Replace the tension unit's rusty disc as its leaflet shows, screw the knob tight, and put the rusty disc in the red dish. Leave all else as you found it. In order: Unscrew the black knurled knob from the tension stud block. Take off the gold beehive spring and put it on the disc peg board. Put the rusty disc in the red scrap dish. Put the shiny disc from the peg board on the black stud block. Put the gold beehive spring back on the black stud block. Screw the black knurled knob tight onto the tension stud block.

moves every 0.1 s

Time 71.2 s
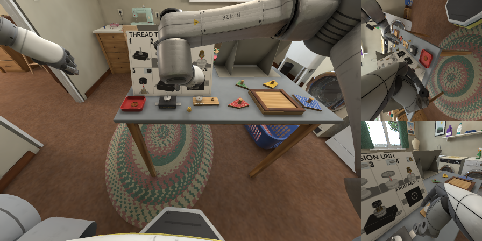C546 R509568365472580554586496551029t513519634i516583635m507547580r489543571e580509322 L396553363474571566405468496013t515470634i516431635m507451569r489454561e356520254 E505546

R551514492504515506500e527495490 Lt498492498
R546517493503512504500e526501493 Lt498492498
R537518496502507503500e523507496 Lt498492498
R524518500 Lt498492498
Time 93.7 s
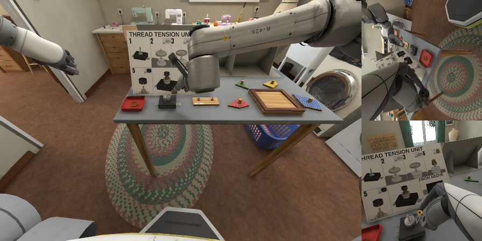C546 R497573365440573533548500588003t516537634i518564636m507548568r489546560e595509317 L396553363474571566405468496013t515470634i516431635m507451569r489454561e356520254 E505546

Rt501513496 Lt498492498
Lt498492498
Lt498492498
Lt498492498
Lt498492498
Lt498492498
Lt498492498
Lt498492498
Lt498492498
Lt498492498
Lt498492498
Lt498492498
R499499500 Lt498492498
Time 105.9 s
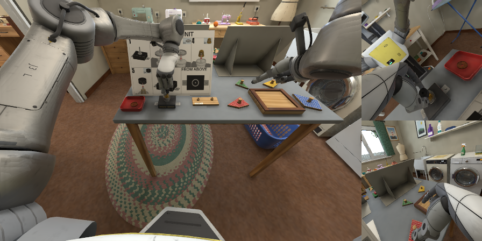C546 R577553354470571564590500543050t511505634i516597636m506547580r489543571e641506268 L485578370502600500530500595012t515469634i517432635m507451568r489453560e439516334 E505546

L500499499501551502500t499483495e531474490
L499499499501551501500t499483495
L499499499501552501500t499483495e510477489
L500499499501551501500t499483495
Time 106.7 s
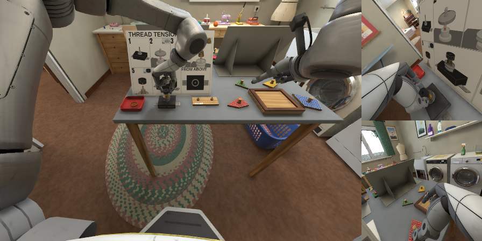C546 R577553354469571564590500543050t511505634i516597636m506547580r489543571e641506268 L485578370500600499596500472012t515469634i517431635m507451568r489453560e440496324 E505546

L500499498501551499500t499483496e463493491
L500499499500552499500t499483495
L499499498500551499500t499484495
L499499498501544499500t499484495
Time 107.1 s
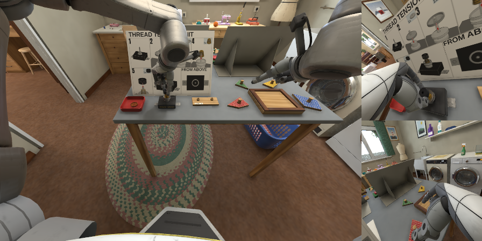C546 R577553354469571564590500543050t511505634i516597636m506547580r489543571e641506268 L485578370499600499550500413011t515468634i517431635m507451568r489453560e423494319 E505546

L499499498501534499500t499484495
L500499498501520499500t499484495
Lt499484495
Lt499484495
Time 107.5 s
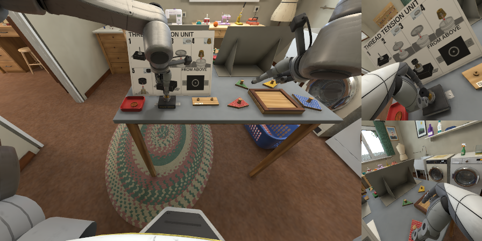C546 R577553354470571564590500543050t511505634i516597636m506547580r489543571e641506268 L485578370499600500520501402011t515468634i517431635m507451568r489453560e413496317 E505546

Lt498488497i502514496
L499499498t498490498i501512497
Lt499496499i500505499
L499499498500498499500t500500499i500501500
L499500498500494499500t500501500i501500500
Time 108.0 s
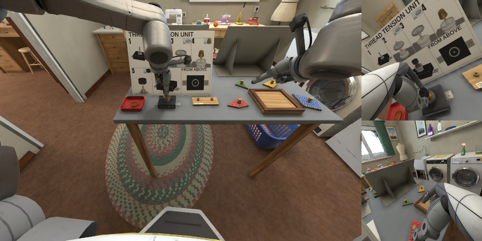C546 R577553354470571564590500543050t511505634i516597636m506547580r489543571e641506268 L485578370500600500522500402013t515469634i516429636m507451568r489453560e413496317 E505546

L499500499500488500500i501500500e515496503
L500499499500477500500t500501500i500500499
L500498499500466500500t500502500i500498499
L500499499500457500500t500503500i500497500
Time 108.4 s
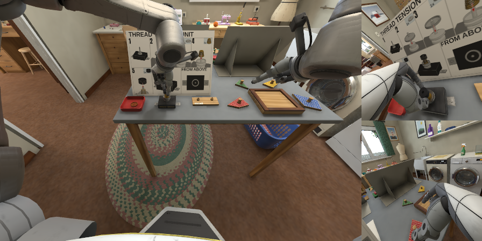C546 R577553354470571564590500543050t511505634i516597636m506547580r489543571e641506268 L485577370501600500558500419016t515471634i517427635m507451568r489453560e422494319 E505546

L500500499500450501500i500497500e546504513
L500500499500448501500t500502500i500499500m500501504r500501503
L500499500500448500500t500502500m500501506r500503506
L499499500500448500500i499500500m500500506r500503507
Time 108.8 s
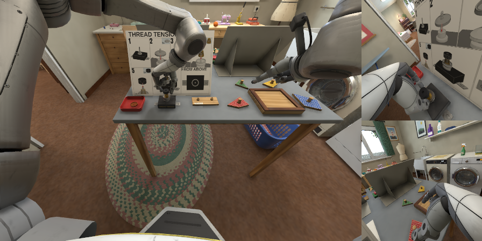C546 R577553354470571564590500543050t511505634i516597636m506547580r489543571e641506268 L485577370501600501599500484019t515474634i517425635m507453572r489455564e439497325 E505546

L498500499499448501500m499500507r500502507e529515510
L499500499499448500500m499500506r500501505e525514508
L500499499500448500500m500501504
L499500499500448500500m500500502r500500502
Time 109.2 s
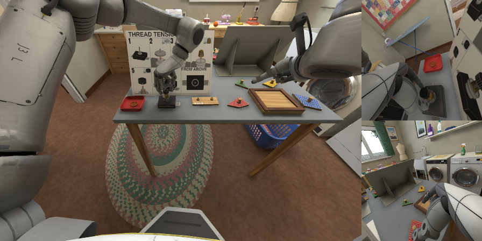C546 R577553354470571564590500543050t511505634i516597636m506547580r489543571e641506268 L485577370499600500581500558019t515474634i516424635m507453578r489457570e447504329 E505546

L498500500500448499500m500500502
L498500500500448499500e486519509
L498500499500447499500
L498500499500448499500
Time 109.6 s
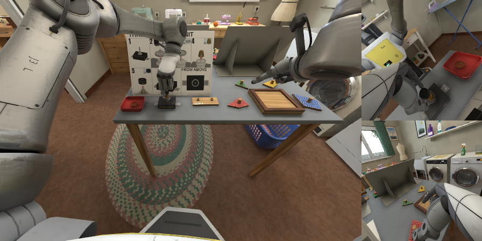C546 R577553354470571564590500543050t511505634i516597636m506547580r489543571e641506268 L485578370499600500516500599019t515474634i516424635m507453580r489457571e441512332 E505546

L498500500500448499500
L498500500500447499500
L498499499500447498500
L498498499500447498500
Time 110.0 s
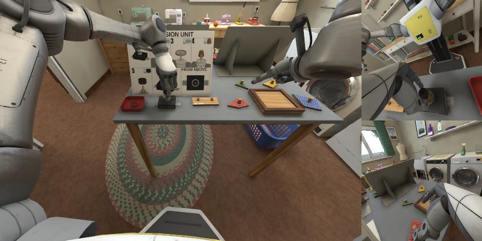C546 R577553354469571564590500543050t511505634i516597636m506547580r489543571e641506268 L485578370498600500441499581019t515474634i516424635m507453580r489457571e424512329 E505546

L498498499501448498500
L499498499501448498500e458483475
L499498499501448498500
L499498499501455498500
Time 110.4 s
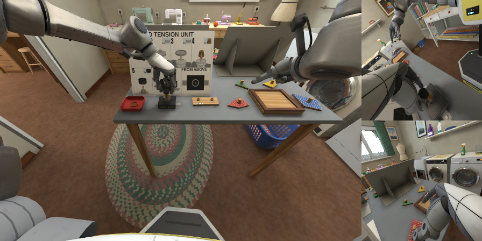C546 R577553354470571564590500543050t511505634i516597636m506547580r489543571e641506268 L485578370499600499402499518019t515474634i516424635m507453580r489457571e407504319 E505546

L499499499501466498500
L499499500501480499500
L499499500501492499500
hold
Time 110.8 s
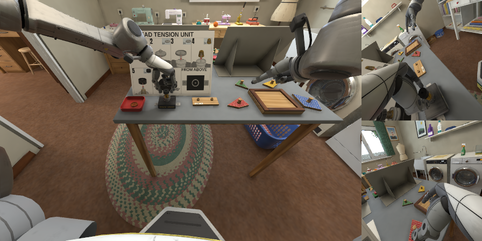C546 R577553354470571564590500543050t511505634i516597636m506547580r489543571e641506268 L485578370500600500400500493019t515474634i516424635m507453580r489457571e403499314 E505546

hold
hold
L499499499500501500500t501496500i500504500
hold
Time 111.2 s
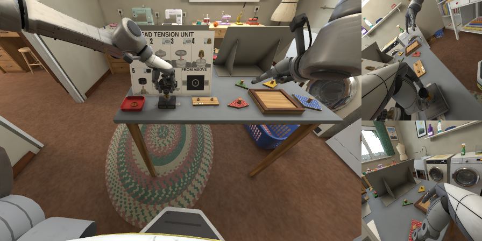C546 R577553354470571564590500543050t511505634i516597636m506547580r489543571e641506268 L485578370500600500400500494017t515472634i516426635m507453580r489457571e403500314 E505546

L500499499500501500500t501496500i500504500
Lt500497500i500505500
L499499499500503500500t501497500i500499500
L499499499500509500500t500499500i500502500
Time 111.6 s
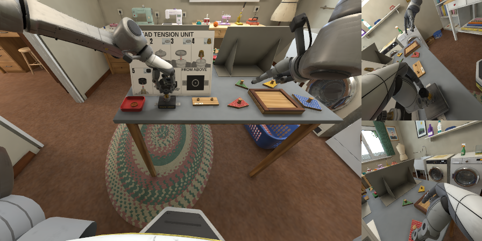C546 R577553354470571564590500543050t511505634i516597636m506547580r489543571e641506268 L485578370500600500400500498013t515469634i516427636m507453580r489457571e403500314 E505546

L500500499500518500500t500493498i501509497m500500498r500500498
L500500499500532500500t501487496i502516495m500500496r500500497
L500500499500545500500t501484495i502517495r500500497
L500499499500551500500t501484496m500500497r500500497
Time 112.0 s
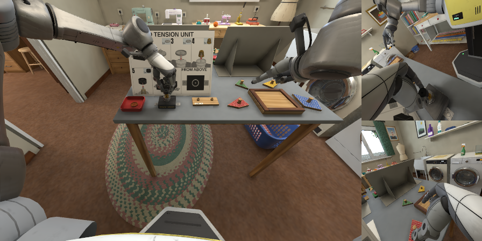C546 R577553354470571564590500543050t511505634i516597636m506547580r489543571e641506268 L485578370500600500413500549011t516468634i516430635m507453576r489457568e408507321 E505546

L500499499500552500500t501485496m500500497r500500497
L500499499500552501500t501485496m500500497r500500497
L501499499500553502500t501485496m500500497r500500497
L501499498500553502500t501485495m500500497r500499497e552508514
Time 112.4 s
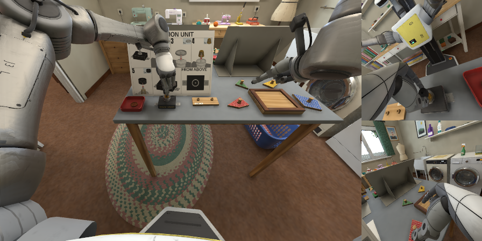C546 R577553354470571564590500543050t511505634i516597636m506547580r489543571e641506268 L485578370501600501474500596011t515468634i516430635m507453573r489457565e426514331 E505546

L500499498500552501500t501485495m500500497r500499497
L500499498500552501500t501484496m500500497r500499497
L500499498500552502500t501484496m500500497r500499498
L500499498500553502500t501484496m500499498e530487496
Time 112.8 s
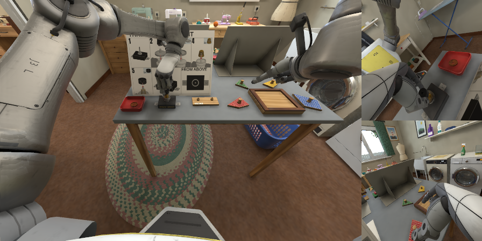C546 R577553354470571564590500543050t511505634i516597636m506547580r489543571e641506268 L485578370501600500549500587011t515469634i516431635m507453569r489455561e441514333 E505546

L501499498501553502500t501483495m500499498r500498499e525477490
L500499498501552501500t501483495m500499499e518472487
L500499498500552501500t501484495
L500499498500553501500t501484496
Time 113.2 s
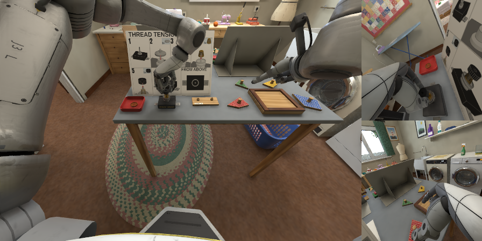C546 R577553354470571564590500543050t511505634i516597636m506547580r489543571e641506268 L485578370500600499596500527011t515468634i516431635m507452568r489453560e447503328 E505546

L499499498501553500500t501484495
L499499498501553500500t501484496e481479486
L499499497501553500500t501484496
L499499497500552500500t501484496e465491491
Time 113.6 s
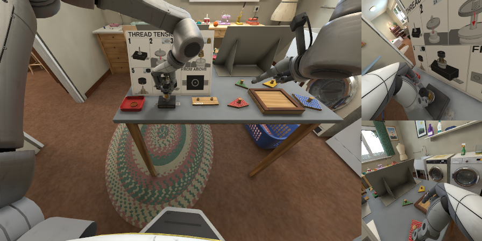C546 R577553354469571564590501543050t511505634i516597636m506547580r489543571e641506268 L485578370500600500587500450011t516468634i516430635m507452568r489453560e438494322 E505546

L499499498500552500500t501485495
L498500498500552500500t501485495
L498500498501551499500t501485495
L498499498501542499500t500485496
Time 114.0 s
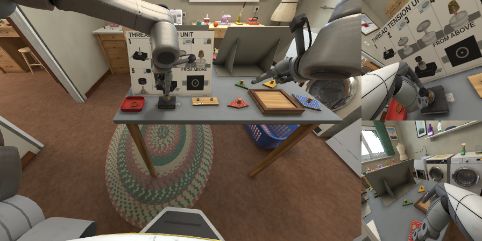C546 R577553354469571564590500543050t511505634i516597636m506547580r489543571e641506268 L485578371499600500529500404011t516468634i516430635m507452568r489453560e419494318 E505546

L498499498500531499500t500485496e469507492
L499499498500517499500t500485496
L499499498500506499500t500485495
Lt500485495i503516495
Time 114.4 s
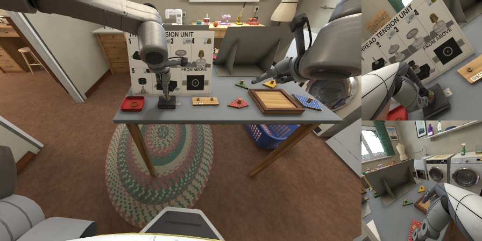C546 R577553354470571564590500543050t511505634i516597636m506547580r489543571e641506268 L485578370499600500508500400011t516468634i516430635m507452568r489453560e411495315 E505546

Lt500486496
Lt500489497i502512497
Lt500496499i500504499
L499499499500498500500t500501500i499500500
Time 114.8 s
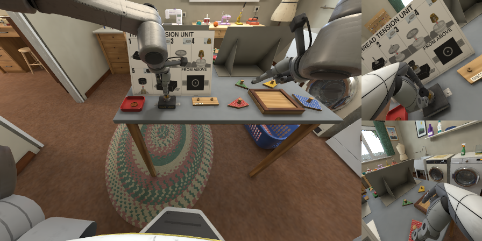C546 R577553354470571564590500543050t511505634i516597636m506547580r489543571e641506268 L485578370500600500508500400012t516468634i516429635m507452568r489453560e411495315 E505546

L498499499500493500500i500499500
L499500499500486500500t500501500
L499500499500475500500t500501500i500499500
L500499499500463500500t500503500i500498500
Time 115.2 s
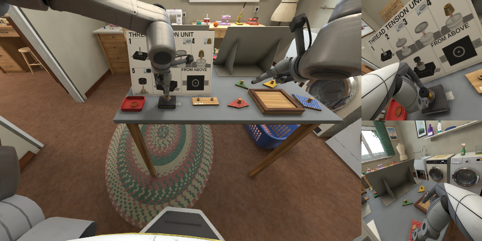C546 R577553354470571564590500543050t511505634i516597636m506547580r489543571e641506268 L485578370500600500537500407015t515470634i516427635m507452568r489453560e417494317 E505546

L500499499500454500500i500497500e546497511
L500499499500449501500t500502500i500498500m500500501r500501501
L500499499500447501500t500502500m500501506r500502505
L500499499500446501500r500501506
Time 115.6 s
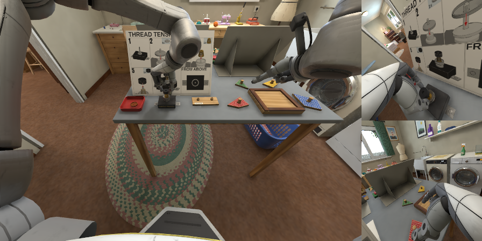C546 R577553354470571564590500543050t511505634i516597636m506547580r489543571e641506268 L485578370501600500591499458018t515473634i516425635m507452571r489455563e435494322 E505546

L499500499500446501500m500500506r500501506
L499500499500446500500m500500506r500501506e528520514
L499500499500446500500m500500506
L499499499500447500500m500501504r500501503
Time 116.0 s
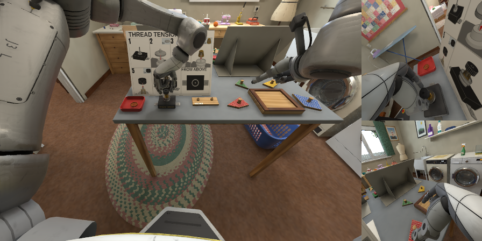C546 R577553354470571564590500543050t511505634i516597636m506547580r489543571e641506268 L485578370500600501593500538019t515474634i516425636m507453579r489456570e445502328 E505546

L499500500499447500500m500500502
L499500500499446499500
L499501499500446499500e488520509
L498500499500446499500
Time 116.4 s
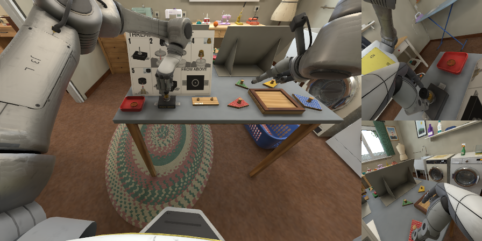C546 R577553354470571564590500543050t511505634i516597636m506547580r489543571e641506268 L485578370499600500537500593019t515474634i516425636m507453580r489457571e443511332 E505546

L499499499500446499500
L498499499500446499500
L498499499500446499500e459499494
L498499499500446498500
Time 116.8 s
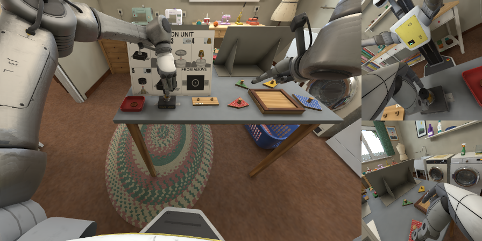C546 R577553354470571564590500543050t511505634i516597636m506547580r489543571e641506268 L485578370498600500458499591019t515474634i516425636m507453580r489457571e429513331 E505546

L498499499500446498500
L498499499500446498500e454487478
L499498500501445498500
L499498500501447498500
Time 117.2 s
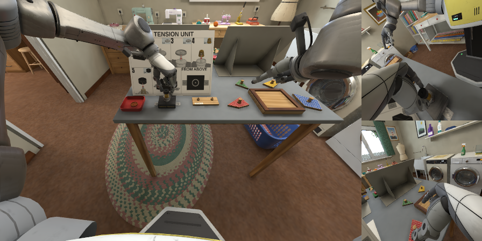C546 R577553354469571564590500543050t511505634i516597636m506547580r489543571e641506268 L485578370498600499405499532019t515474634i516425636m507453580r489457571e410506322 E505546

L499498499501456498500
L499498499501468498500
L499498499501483499500
hold
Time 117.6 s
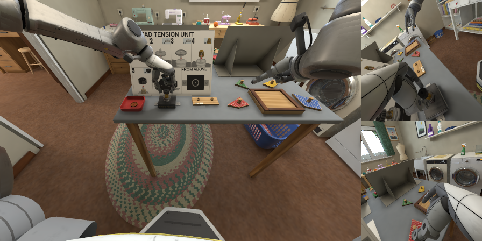C546 R577553354470571564590500543050t511505634i516597636m506547580r489543571e641506268 L485578370500600499400500493019t515474634i516425636m507453580r489457571e403500314 E505546

hold
Li500502500
L500499499t501497501i500505500
L500499499501501500500i500505500
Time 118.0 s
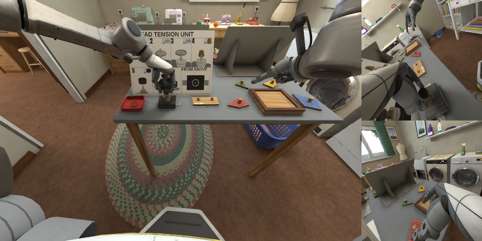C546 R577553354470571564590500543050t511505634i516597636m506547580r489543571e641506268 L485578370500600500400500493016t515472634i516428636m507453580r489457571e402500314 E505546

Lt501496501i500505500
L499500500500502500500t501495500i500501500
L499500500500503500500t501495500
L499499499500509500500t500498499i500503499
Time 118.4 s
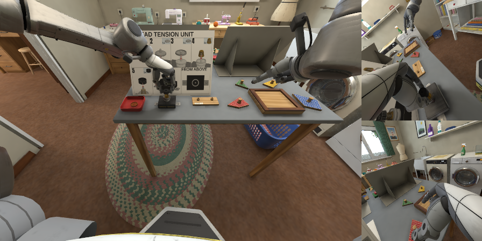C546 R577553354470571564590500543050t511505634i516597636m506547580r489543571e641506268 L485578370500600500400500498012t515469635i516428636m507453580r489457571e403500314 E505546

L500499499500517500500t500493498i501510498m500500499r500500499
L500500500500532500500t501487496i502517495m500500496r500500497
L500500499500545500500t501483495i503520494
L500500499499551500500t501483495m500500497r500500497
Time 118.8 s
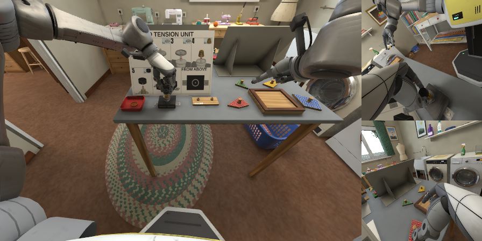C546 R577553354470571564590500543050t511505634i516597636m506547580r489543571e641506268 L485578370501600501413500549010t516468634i516430635m507453576r489457568e408507321 E505546

L500499499499552501500t501483495m500500497r500500497
L500499499500552501500t501483495m500500497r500500497
L500500499500552501500t501483495m500500497r500500497e551512519
L500500498500553501500t501483495m500500497r500499497
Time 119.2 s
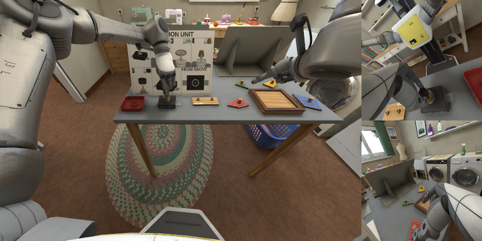C546 R577553354470571564590500543050t511505634i516597636m506547580r489543571e641506268 L485578370502600500473500596011t515468634i516430635m507453573r490456565e426514331 E505546

L500499498500552502500t501483495m500500497r500499497
L500499498500552502500t501483495m500500497r500499497
L500499499501553502500t501482495m500500497e536492499
L500499498501553501500t501482495i503517495m499499498r500499498
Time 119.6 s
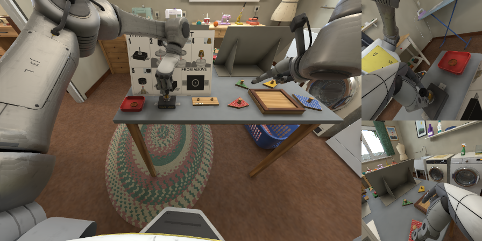C546 R577553354470571564590500543050t511505634i516597636m506547580r489543571e641506268 L485578370501600500550499587011t515468634i516431635m507453569r489455561e441513333 E505546

L500499498501552502500t501482495r499498499e523479491
L500500499500552502500t501482495m500499499e518473487
L500499498500552501500t501482495
L499499499501552501500t501483495
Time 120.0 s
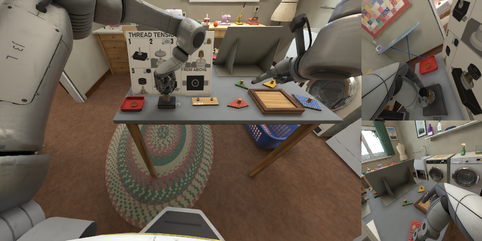C546 R577553354470571564590500543050t511505634i516597636m506547580r489543571e641506268 L485578370500600499596500527011t515468634i517431636m507451568r489453560e447503328 E505546

L499499499501553500500t501482494e489477486
L499499498501553500500t501482494
L499500498501553500500t501483495
L499500499500552500500t501483495e464493491
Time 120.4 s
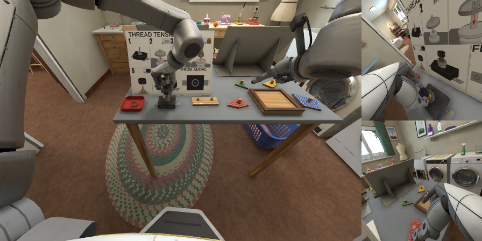C546 R577553354469571564590501543050t511505634i516597636m506547580r489543571e641506268 L485578371500600499587500450011t516468634i517430636m507451568r489453560e438494322 E505546

L499499499500552500500t501483495
L499499498501552499500t501483495
L499500498501551499500t501483495
L499500498500542499500t501483495
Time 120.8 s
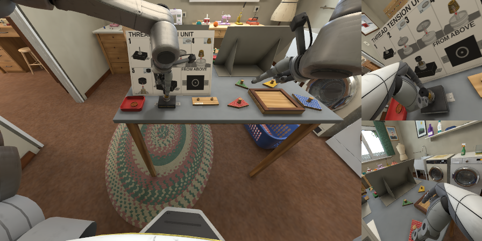C546 R577553354469571564590500543050t511505634i516597636m506547580r489543571e641506268 L485578371499600500529500404011t516468634i517430636m507451568r489453560e419494318 E505546

L499499499500531499500t501483495e469507493
L499499499501518499500t501483495
Lt501483495
Lt501483495
